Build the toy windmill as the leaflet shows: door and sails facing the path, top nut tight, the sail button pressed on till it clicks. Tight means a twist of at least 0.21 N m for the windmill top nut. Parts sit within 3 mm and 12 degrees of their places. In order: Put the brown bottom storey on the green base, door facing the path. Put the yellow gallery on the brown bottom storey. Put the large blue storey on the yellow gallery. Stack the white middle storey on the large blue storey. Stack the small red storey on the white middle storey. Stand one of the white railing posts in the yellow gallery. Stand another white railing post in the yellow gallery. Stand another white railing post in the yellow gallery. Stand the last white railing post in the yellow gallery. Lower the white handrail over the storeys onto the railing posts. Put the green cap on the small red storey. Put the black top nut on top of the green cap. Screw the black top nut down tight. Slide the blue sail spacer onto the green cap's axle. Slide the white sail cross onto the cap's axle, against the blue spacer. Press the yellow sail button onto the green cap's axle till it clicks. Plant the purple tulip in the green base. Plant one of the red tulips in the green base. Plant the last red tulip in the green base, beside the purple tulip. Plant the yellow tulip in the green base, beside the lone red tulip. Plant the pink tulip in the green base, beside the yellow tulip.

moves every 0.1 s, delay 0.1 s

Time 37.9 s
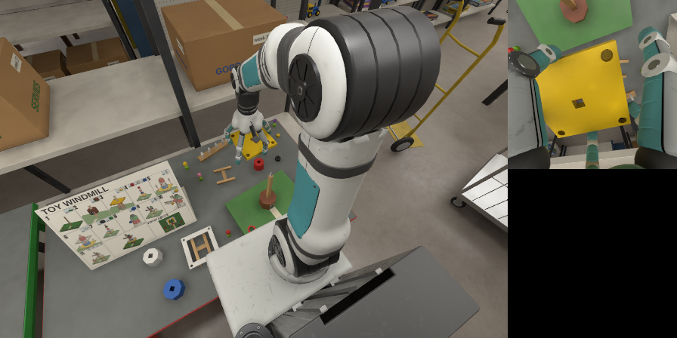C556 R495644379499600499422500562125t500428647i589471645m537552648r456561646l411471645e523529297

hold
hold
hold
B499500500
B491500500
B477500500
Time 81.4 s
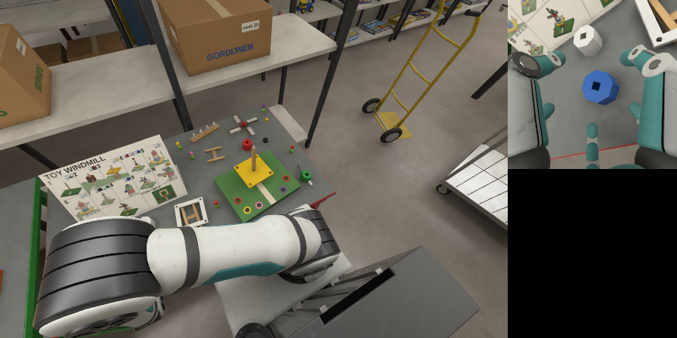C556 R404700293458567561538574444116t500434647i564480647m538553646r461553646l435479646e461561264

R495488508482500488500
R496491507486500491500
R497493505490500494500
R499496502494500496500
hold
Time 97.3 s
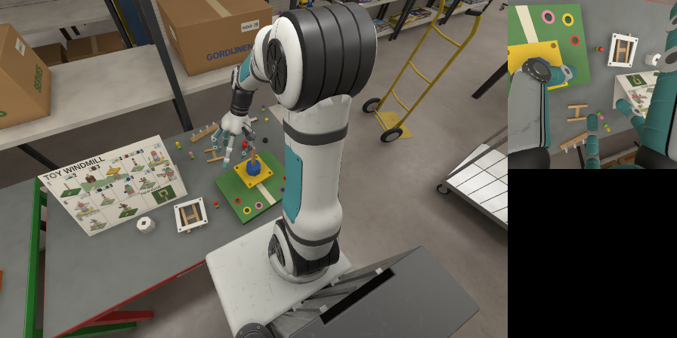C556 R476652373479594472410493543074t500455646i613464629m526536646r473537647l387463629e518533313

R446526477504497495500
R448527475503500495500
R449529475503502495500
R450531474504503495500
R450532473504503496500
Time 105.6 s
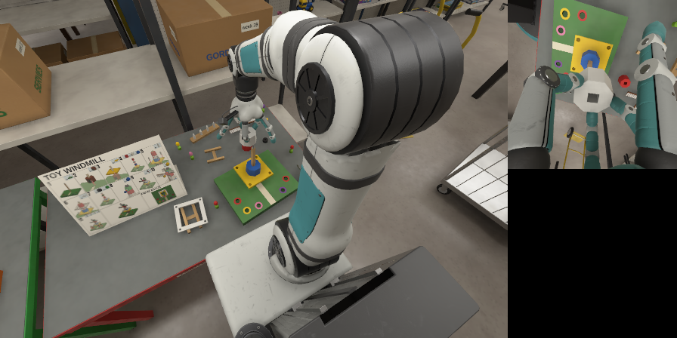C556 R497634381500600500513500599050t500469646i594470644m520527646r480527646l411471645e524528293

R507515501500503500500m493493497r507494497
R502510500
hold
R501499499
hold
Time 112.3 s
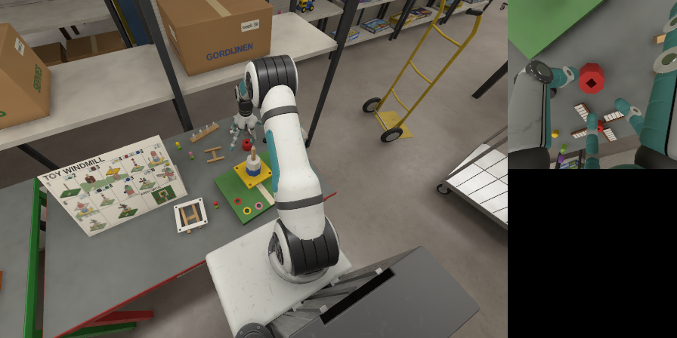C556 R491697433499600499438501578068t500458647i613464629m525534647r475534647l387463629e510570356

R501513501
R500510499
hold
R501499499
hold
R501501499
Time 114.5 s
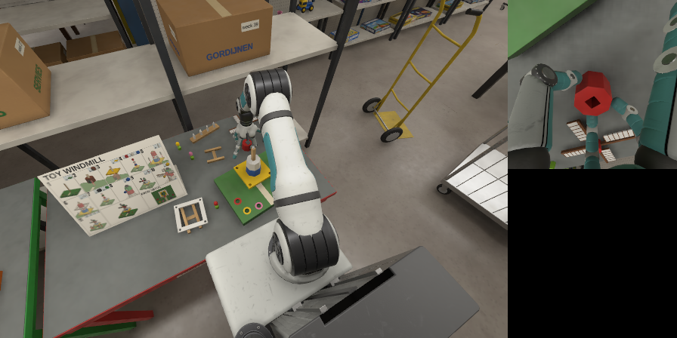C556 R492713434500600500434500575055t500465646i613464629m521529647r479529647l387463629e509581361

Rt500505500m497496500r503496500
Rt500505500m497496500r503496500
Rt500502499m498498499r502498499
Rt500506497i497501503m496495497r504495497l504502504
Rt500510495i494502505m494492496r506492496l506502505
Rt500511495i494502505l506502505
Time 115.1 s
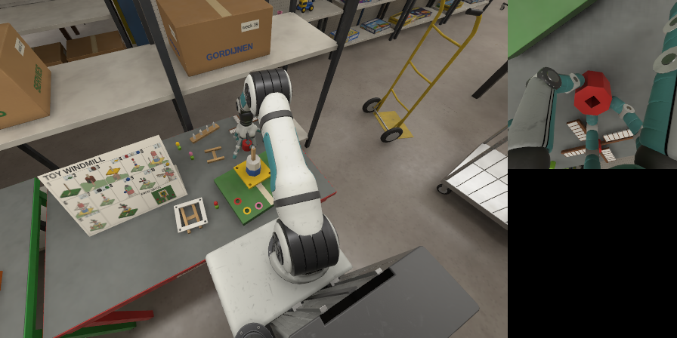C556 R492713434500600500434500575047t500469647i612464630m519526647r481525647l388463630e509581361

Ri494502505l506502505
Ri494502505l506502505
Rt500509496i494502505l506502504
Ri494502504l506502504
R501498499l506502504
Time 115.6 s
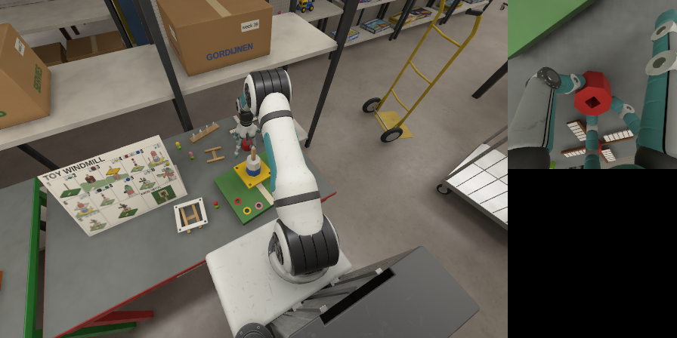C556 R492713434500600500434500575046t500470646i603467638m519525646r481525647l398467638e509581361

R501493499l507502504
R501486500i496501502l507502504
R500475500i495501503l507502504
R500466498i494501503l505502503
R500454490499502500500
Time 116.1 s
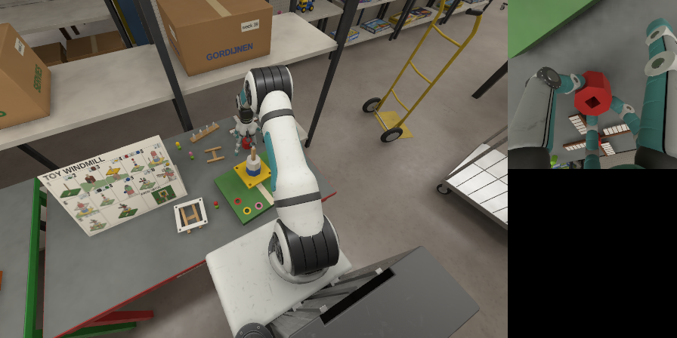C556 R492707434500600500434500575046t500470646i596469642m519525646r481525647l407470643e509577359

R500445482499503500500
R502442475499504500500i497501501r506493496
R504443470499503500500
R504445467498503501500
R504446465498503501500
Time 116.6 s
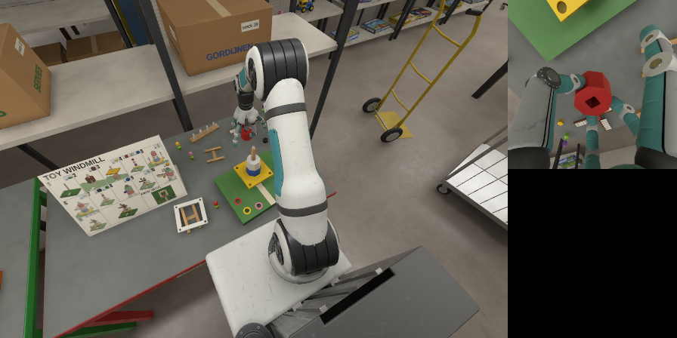C556 R492679425500600500438500578046t500470646i590470645m519525646r482525646l410471645e512556345

R505446464498503500500
R505447463499503500500
R505449462499502500500
R506451459499502500500
R508456455499502500500
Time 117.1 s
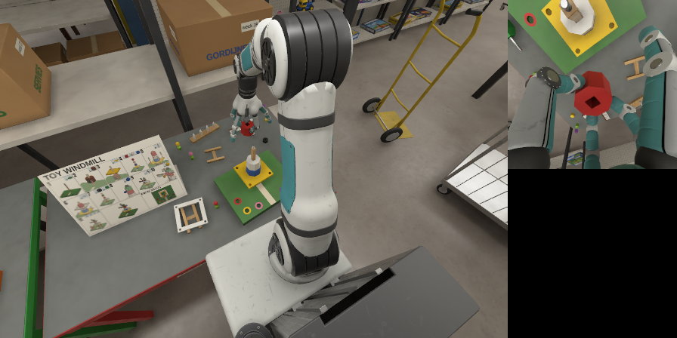C556 R494650405499600499442500582046t500470646i589470645m519525646r482525646l410471645e518537321

R510464452
R512483456500500499500
R512501465501500499500
R508512481501500499500
R504515494m493493496
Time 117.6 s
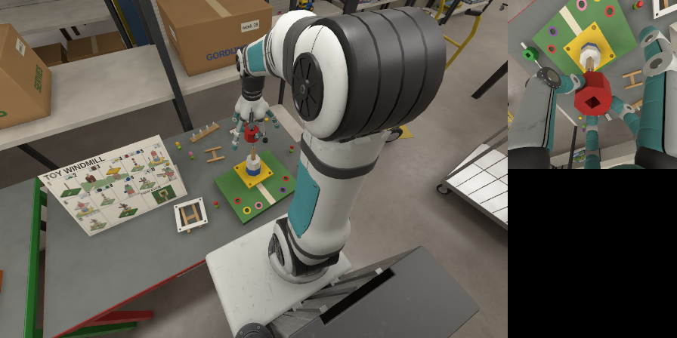C556 R499637383499600500444499583046t500470646i589470645m519525646r482525646l410471645e524529296

R502510500
hold
hold
hold
R500506500
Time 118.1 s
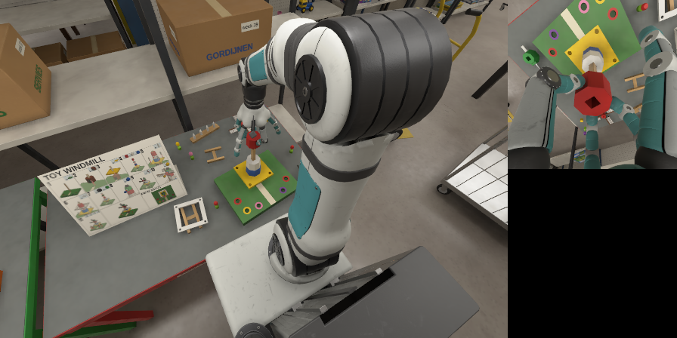C556 R500641381500600500444500583046t500470646i589470645m518525646r481525646l410471645e524529296

R500513501499500501500
R501515501
R502512500
R502506499
R501501499
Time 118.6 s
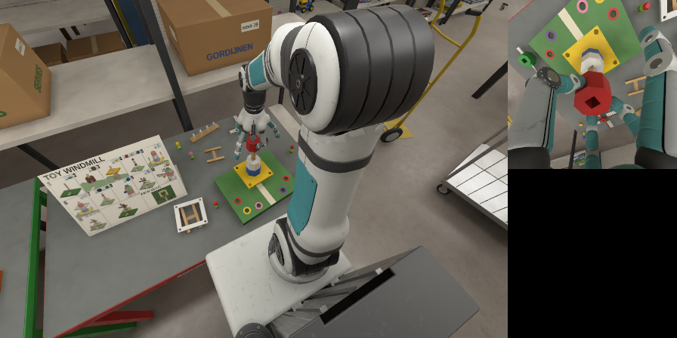C556 R500647382499600499444500583046t500470646i589470645m518525646r481525646l410471645e523529299

hold
hold
R500501500500499500500
R500504501500499499500
R500508501
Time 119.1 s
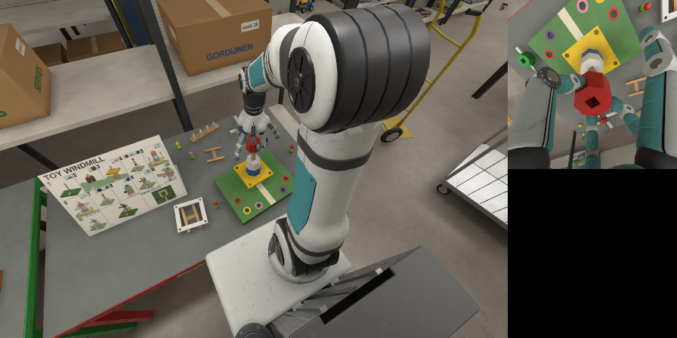C556 R500649382499600499443500582046t500470646i589470645m518525646r481525646l410471645e523530300

R500513500
R500522499
R500528500
R500527500
R501521500
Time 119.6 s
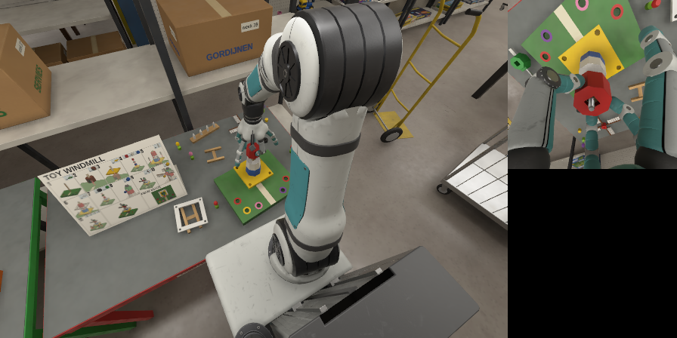C556 R499660382500600499443501582045t500470646i589470645m518525646r481524646l410471645e521531307

R501515500
R500511500m494494497r507495497
R500505500
R501501500
hold
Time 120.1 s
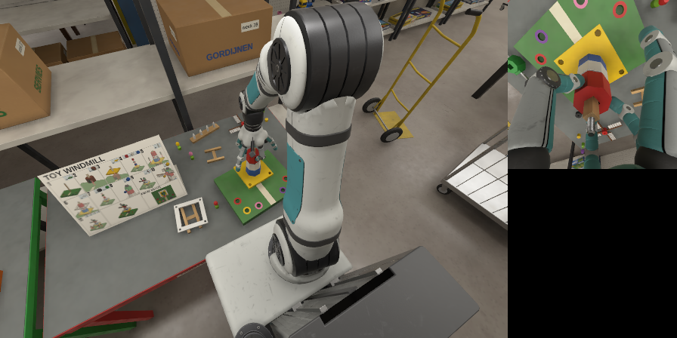C556 R499666382500600499443501582045t500470646i589470645m518525646r481524646l410471645e519533312

hold
R500501500
R500503500t500508497m496495498r505496498
Rt500503499m499498499r502499499
Rt500499500m500501500r500501500
Rm500501500r500501500
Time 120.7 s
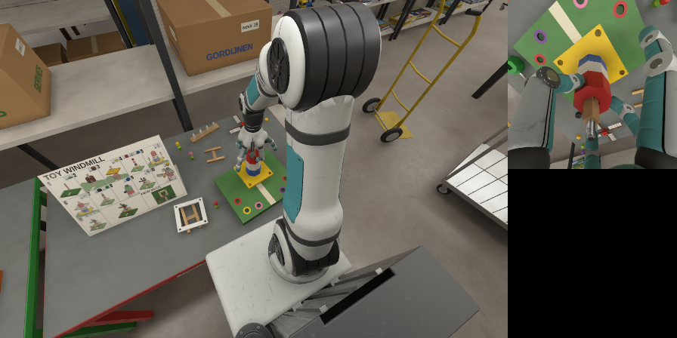C556 R499667382500600499443501582047t500468646i589470645m519525646r481525646l410471645e519533313

Rm500501500r500501500
Rt500499500m501501500r499501500
Rt500498500m502503500r498502500
Rt500494500i508498496m503505500r497504500l492498496
Ri513496492m503504500r497505500l487496492
Ri513496492l484495489
Ri512496492m501502500l486495489
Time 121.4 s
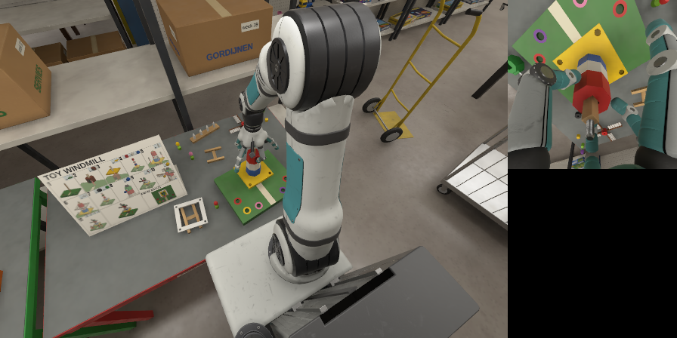C556 R499667382500600499443501582059t500462647i598468640m522530646r477530646l401468640e519533312

Ri509497494l490496492
Ri508498494l494498495
Ri505499495l496499497
Ri503499497
R501498499i502499498
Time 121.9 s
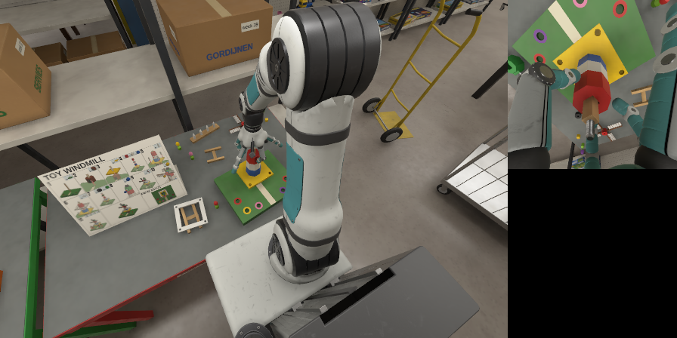C556 R499667382500600499443501582062t500461647i611464631m523532646r477531646l388464630e519533313

R501491498
R502482497
R502469498
R503459501t500502500m500499500r501500500
R508456510499500500500t500505500m498496500r503497500
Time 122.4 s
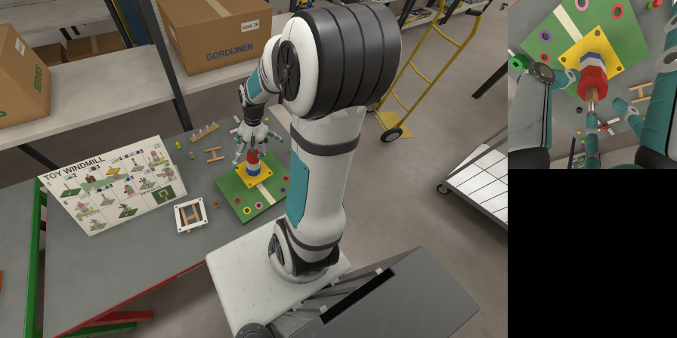C556 R500657382500600499443500582062t500461647i613463629m523532646r477531646l387464629e521531307

R513462522498501500500t500508500m496494500r505494500
R515487536498504500500t500510500m494492500r506492500
R514514547498506500500t500511500m493491500r506491500
R509531550498506501500t500505500m494492500r506492500
R506537548500505501500t500505500m497496500r502497500
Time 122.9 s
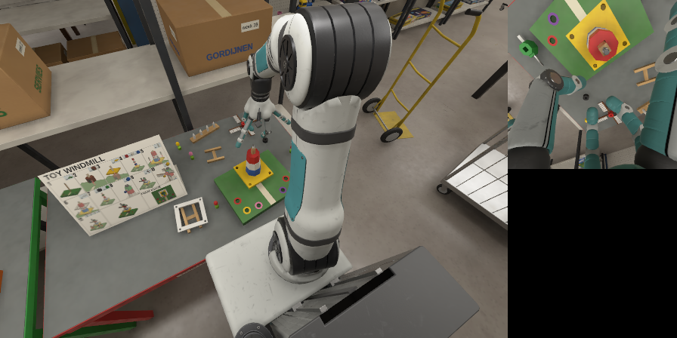C556 R506650399499600496448503585038t500474647i613463629m516522646r484522646l387464629e522533313

R505542544501503501500m498497500r502497500
R505545541t500504499i499500501m499498499r501498499l501500501
R506548538502497500500t500501500i501500500m500499500r500499500l500500499
R507549536502493500500t500501500m500499500r501500500
R509549535503491500500t500505498i498501501m497497499r503497499l501500501
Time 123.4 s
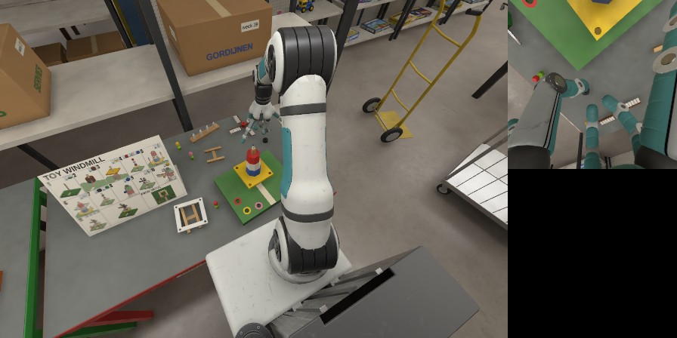C556 R509674422498600496448503586029t500478646i613463629m514518646r486519646l388464630e520550340

R510549533503490500500t500501500i499500500m500501500r500501500l498499498
R509544529503491499500t500498501i502499498m500500501r500500501l496499496
R506537524503492499500i502499498l497499497
R504526516503494499500i504499496
R502517509502496500500i502500498r500499500l497499497
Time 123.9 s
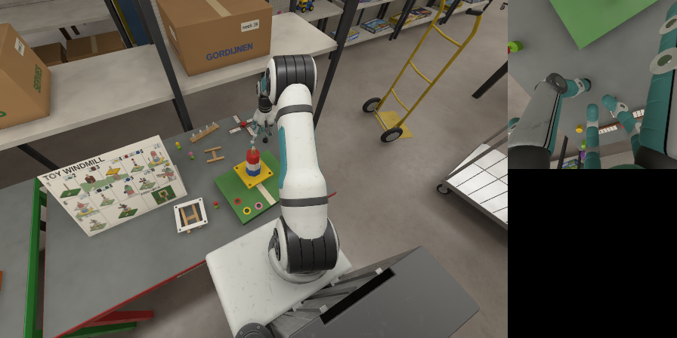C556 R513697438499600499435501576029t500478647i611464631m513518647r487519647l389464631e520570358

R501508504
hold
hold
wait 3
R499499499
hold
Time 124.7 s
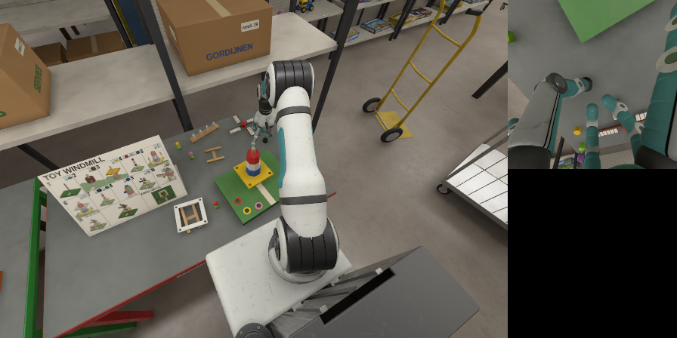C556 R513701440499600500433500575028t500478647i613464629m513518647r487518647l388464630e521574360

hold
hold
B502502500
B506508500
B512516500
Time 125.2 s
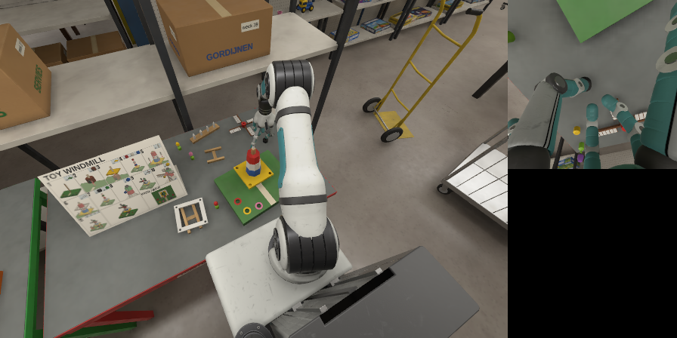C556 R513701440499600500433500574028t500478647i613464629m513518647r487518647l388464630e520575360

B519525499
B525533499
B530539499
B534544499
B538549499
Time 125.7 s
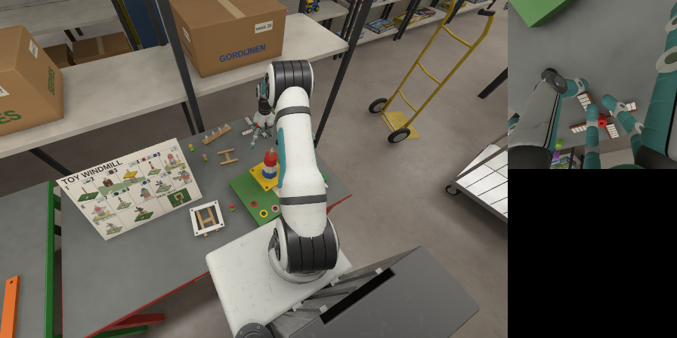C556 R512701440499600500433500574028t500478647i613464629m513518647r487518647l388464630e523575360

B540552499
B540552499
B540552499
B539550499
B537547499
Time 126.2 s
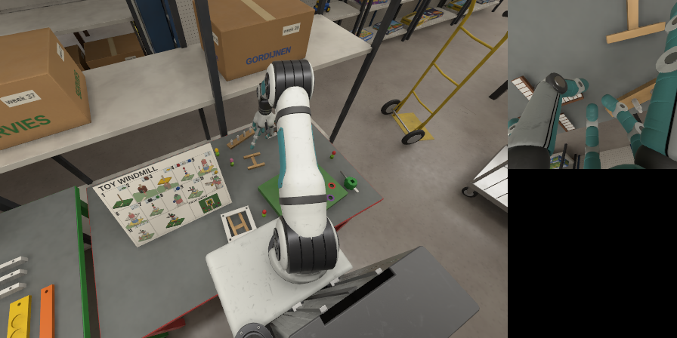C556 R513701440499600500433500575028t500478647i613464629m513518647r487518647l388464630e524574359

B533543500
B528537500
B523530499
B517522499
B511514500
